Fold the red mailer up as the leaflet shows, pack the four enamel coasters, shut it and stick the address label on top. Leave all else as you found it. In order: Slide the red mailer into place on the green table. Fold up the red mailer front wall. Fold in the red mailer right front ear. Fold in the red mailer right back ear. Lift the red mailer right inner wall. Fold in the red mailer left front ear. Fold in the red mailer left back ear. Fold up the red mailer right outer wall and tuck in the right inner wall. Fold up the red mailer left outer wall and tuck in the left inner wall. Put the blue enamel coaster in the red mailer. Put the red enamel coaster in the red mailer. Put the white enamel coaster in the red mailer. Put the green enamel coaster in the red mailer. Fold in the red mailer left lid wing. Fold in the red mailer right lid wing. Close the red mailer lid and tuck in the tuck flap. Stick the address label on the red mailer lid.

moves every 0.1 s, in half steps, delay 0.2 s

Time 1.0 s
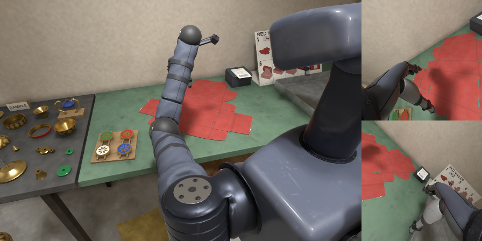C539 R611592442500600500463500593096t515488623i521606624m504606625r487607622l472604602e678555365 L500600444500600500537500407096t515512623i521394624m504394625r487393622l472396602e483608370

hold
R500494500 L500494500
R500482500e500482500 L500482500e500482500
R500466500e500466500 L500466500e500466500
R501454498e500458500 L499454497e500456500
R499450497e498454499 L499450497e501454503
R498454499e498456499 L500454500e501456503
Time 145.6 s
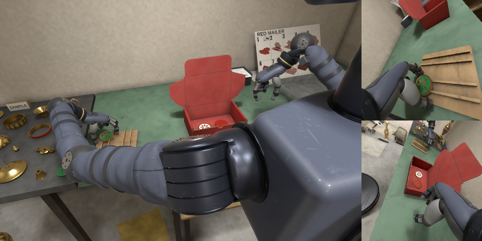C539 R580614424508599492401509514028t515517624i515576626m506544574r490540567l479539560e650608385 L415646412503600502423504437074t515497624i524409625m506409626r490460566l479461560e436599334

Lt500495500m500505500
Lt500495500i500505500
Lt500495500i500505500m500505500
Lt500496500i500505500m500505500
Lt500496500i500505500m500505500
Lt500496500i500505500m500505500
Lt500496500i500505500m500505500
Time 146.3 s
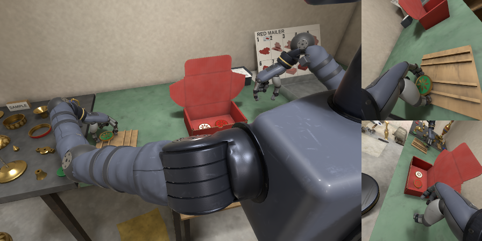C539 R580614424508599492401509514028t515517624i515576626m506544574r490540567l479539560e650608385 L415646412503600502423503437060t515491624i524416625m506416626r490460566l479461560e436599334

Lt500496500i499500500m500500499
Lt500496500i499502500m500502499
Lt501488499i499505500m500505499r500499498l500500498
Lt501481497i499510499m500510498r500500497l501500497
L500498500t501480497i499511499m500510498
L500486500t501480497i499512498m500511498r500500497l501500497
L501468498i499513498m500512498r500500497
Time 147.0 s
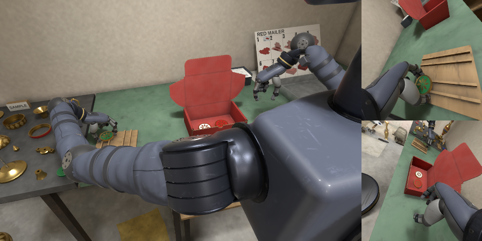C539 R580614424508599492401509514028t515517624i515576626m506544574r490540567l479539560e650608385 L415646412503600502423503437052t515486624i523420626m506420625r490460564l479461558e436599334

L501436498m500511498l500500497
L501418498t502479497i499511499r500500497
L500442500
L500480500r500499497l500499498
L500498500
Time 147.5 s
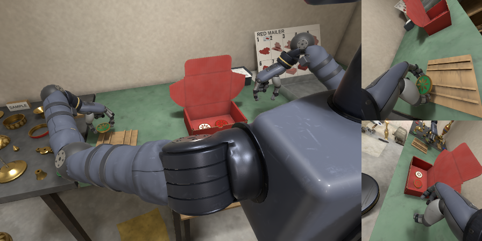C539 R580614424508599492401509514028t515517624i515576626m506544574r490540567l479539560e650608385 L415633412503600502423503437051t515487624i524421625m506421625r491460560l479461554e434596333

hold
L506496500r499499499l500499499
L541474505
L576454508e493510474
L595456509500498500500t501479496r500499499l500499499e494512472
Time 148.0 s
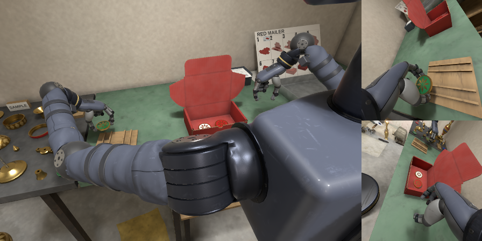C539 R580614424508599492401509514028t515517624i515576626m506544574r490540567l479539560e650608385 L416631412503600502423503437051t515487624i524421625m506421625r490459557l479460552e433595333

L599468511500494500500
L601480511501490498500
L600488513501488498500
L601492511501488498500
L601492511501488498500
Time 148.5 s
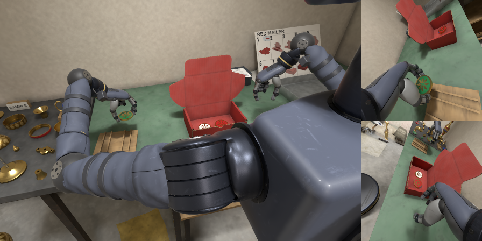C539 R580614424508599492401509514028t515517624i515576626m506544574r490540567l479539560e650608385 L443622415502600502426503432051t515486624i524421625m506421625r490458556l478458551e433599327

L603492510500490500500
L606494509500490500500
L605494511501490498500
L607496512501492498500
L606498513500494500500
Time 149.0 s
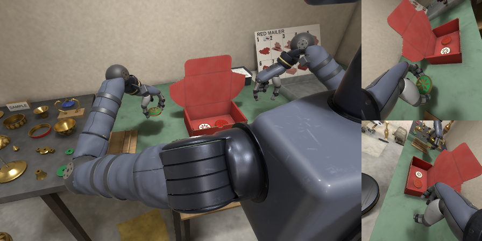C539 R580614424508599492401509514028t515517624i515576626m506544574r490540567l479539560e650608385 L472620418502600503434503425051t515486624i524421625m506421625r490458556l478458551e436604329

L606498513500494500500
L606502513
L606508515
L602514514
L596522512
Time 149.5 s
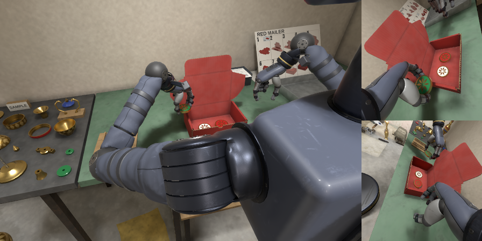C539 R580614424508599492401509514028t515517624i515576626m506544574r490540567l479539560e650608385 L501620421502600503438503422051t515486624i524421625m506421625r490458556l478458551e446609341

L574548509
L545578507
L516598502
L501598498
L497568497
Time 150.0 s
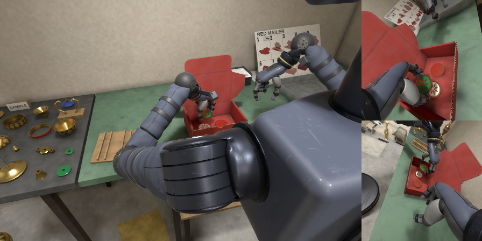C539 R580614424508599492401509514028t515517624i515576626m506544574r490540567l479539560e650608385 L521634424502600502438503422051t515486624i524421625m506421625r490458556l478458551e458616348

L499534497
L500512500
L500504500t500484498i499508499m500507499r500499500
Lt500495500i500503500m500503500
Lt500501500i500499500m500499500r500501500
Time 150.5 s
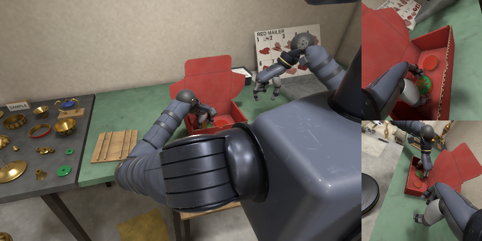C539 R580614424508599492401509514028t515517624i515576626m506544574r490540567l479539560e650608385 L521647424502600503438504422051t515486624i524421625m506421625r490458556l478458551e459622342

Lt500502500i500498500m500498500r500501500
Lt500503500i500496500m500497500
Lt500504500i500496500m500496500
Lt500507500i500493500m500492500r500500503l500500503
Lt500505500m500494500r500501504l500501503
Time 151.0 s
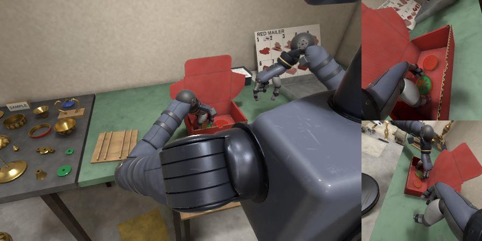C539 R580614424508599492401509514028t515517624i515576626m506544574r490540567l479539560e650608385 L521648424502600503438504422057t515490624i524417626m506418625r490458556l478458551e459622342

Lr500501508l501502506
Ll500501504
L500492500l500500503
L502456501r500500502l500500502
L502418501t500499500
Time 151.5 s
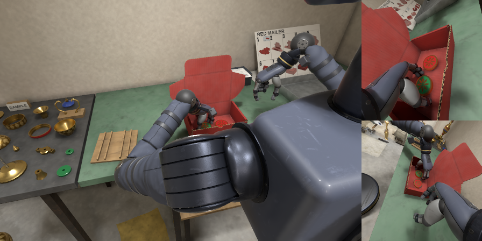C539 R580614424508599492401509514028t515517624i515576626m506544574r490540567l479539560e650608385 L521648423502600503438503422069t515495624i524411626m506411625r490459564l478460557e459622342

L498402499
L491404496498502499500r500500501l500500501
L464420488497506497500
L438440478498512495500
L419460471497516492500l501501501
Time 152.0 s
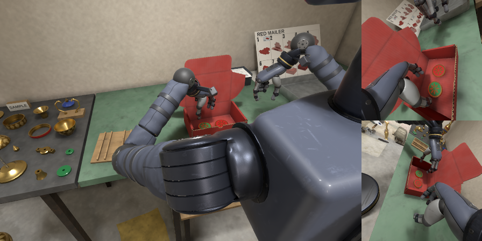C539 R580614424508599492401509514028t515517624i515576626m506544574r490540567l479539560e650608385 L520625423503600503437504423068t515495624i524411626m506411625r490460566l478460559e458615349

L412472468495518492500
L410478467495518492500
L409478465495518492500
L409478465495518492500
L416480467497518492500
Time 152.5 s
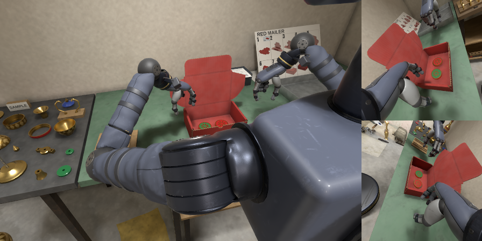C539 R580614424508599492401509514028t515517624i515576626m506544574r490540567l479539560e650608385 L497615415510599498426506433068t515495624i524411626m506411625r490460566l479461560e445608340

L450488480
L484498496498504499500
hold
hold
hold
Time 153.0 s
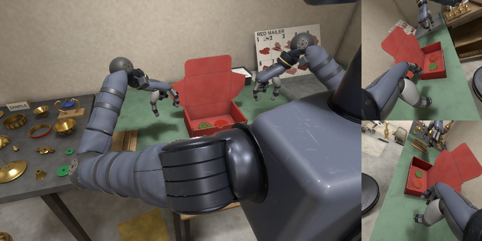C539 R580614424508599492401509514028t515517624i515576626m506544574r490540567l479539560e650608385 L482612409514599495420509441068t515495624i524411626m506411625r490460566l479461560e438604333

hold
hold
R501498498
hold
hold
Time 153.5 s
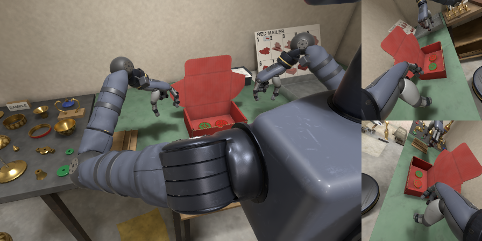C539 R580614424508599492401509514028t515517624i515576626m506544574r490540567l479539560e650608385 L482612409514599495420508441068t515495624i524411626m506411625r490460566l479461560e438604333

hold
Lt505498501i500497499
Lt531481499i500485497m500490501r500501504l500500501
Lt552456487i501466488m500468498r498491534l499500514
Lt551433468i502457479m499447486r493449554l492478540
Lt519424455i502467481m498452481r492406533l482437538
Lt490439459i501482487m498472483r494404497l481422514
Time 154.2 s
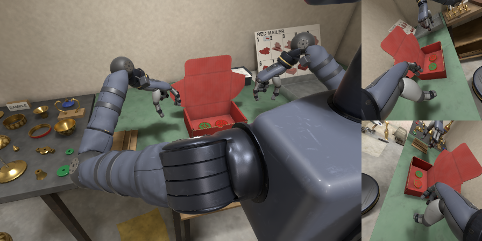C539 R580614424508599492401509514028t515517624i515576626m506544574r490540567l479539560e650608385 L483612409514599495420508441066t544478624i524396622m506399627r490461575l479462563e438604333

Lt481466477i501489490m499489491l486437487
Lt487488493i501495495m500498498l496477488
R500500500 Lt496503506i501504504m500520512r501505504l500494494
Lt493511514i502518515m500576516r503554522l503521512
Lt486518517i502525519m501604480r506598499l512563507
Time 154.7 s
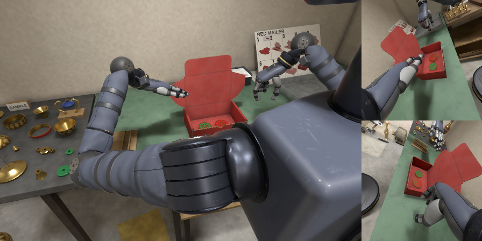C539 R580614424508599492401509514028t515517624i515576626m506544574r490540567l479539560e650608385 L483612409514599495420508441028t559398575i527359599m504351607r482357599l459381590e438604333

Lt478519513m501582444r507592457l517579476
Lt482513506m501536443r506553442l514557452
Lt489507503i500509504m500505470l508521460
Lt496503501m500500491l503501484
Lt499502500r500499494l501499495
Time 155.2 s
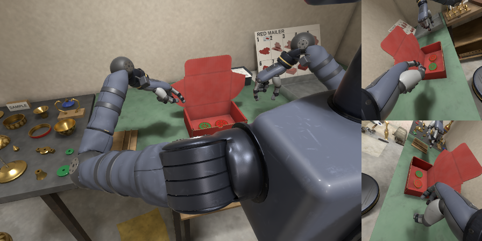C539 R580614424508599492401509514028t515517624i515576626m506544574r490540567l479539560e650608385 L483612409514599495420508441000t536418594i529384619m505460573r490462575l475463574e438604333

Rt505502501i500504500m500500501 Lt500502500r500499495
Rt528516499i501523498m499499515r500499505l500500501 Ll500499497
Rt549538487i505545489m497529545r499507531l500500514
Rt549557469i508552479m497581544r494547553l493522540
Rt522566456i509544474m499602515r494592535l481564537
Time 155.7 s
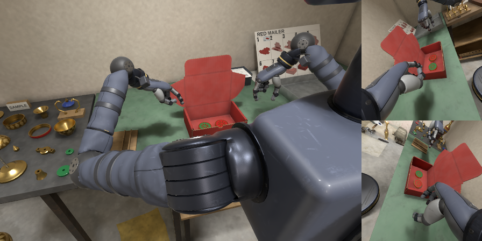C539 R580614424508599492401509514028t518518625i515578626m506544575r490540567l479539560e650608385 L483612409514599495420508441000t533421594i529390621m505460564r490462559l478463555e438604333

Rt494554461i508525482m501579487r494593504l479577514
Rt485531477i504511490l486562487
Rt489511492i502501499m500508494l495526485
Rt496497505i501492508m500480512r500494504l500507494
Rt493489514i502481516m500424514r503446517l503479513
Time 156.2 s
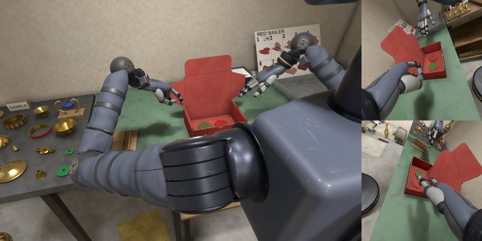C539 R580614424508599492401509514030t562599577i526642599m504647609r483636607l459612594e650608385 L483612409514599495420508441000t533422595i529390621m505460564r490462558l478463554e438604333

Rt485483517i503476518m501396477r506405491l513435509
Rt478482512m501419442r507412452l518420476
Rt482488506i501490506m501465444r504452443l515443454
Rt489493502i500491504l508480460
Rt497498500m500501493l503500482
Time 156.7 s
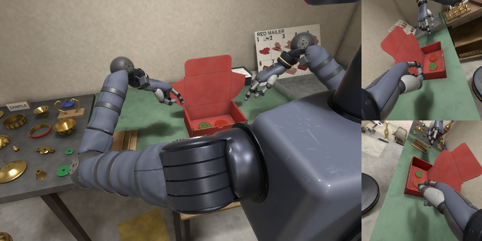C539 R580614424508599492401509514000t544586593i529619617m505544593r489547599l470557598e650608385 L483612409514599495420508441000t533422595i529390621m505460564r490462558l478463554e438604333

Rt499498500r500501494l501501494
R479504494500496500500r500501495 L480506514497500492500
R443512482500492500500 L444518538492504482500
R419518477500488500500t500499500 L422526558490506475500
R416520478500488500500 L422530562490504475500
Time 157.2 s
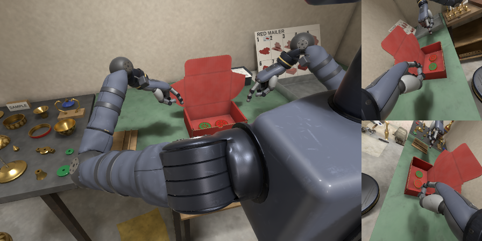C539 R578614423508599492401509513000t533579594i529610621m505541564r490537560l478538555e649608386 L481613410516598494420509441000t533422595i529390621m505460564r490462558l478463554e438604334

R423520478499490502500 L439526564491500479500
R433530478499490502500 L467518573489494489500
R444544483499492502500 L496514582488490498500
R466566489499494502500 L539510571491492501500
R484584496 L572506552495494502500
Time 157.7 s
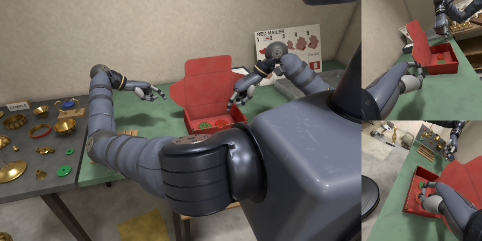C539 R558619418509599493400509504000t533578594i529610621m505541564r490538559l478538555e634612389 L465619426535592485422520441000t533422595i529390621m505460564r490462558l478463554e446598351

R496594499 L556502526
R500594500502500501500 L521498508
R498574499 L502500501
R498548499 L499500497
R500524500 L496498483494502500500
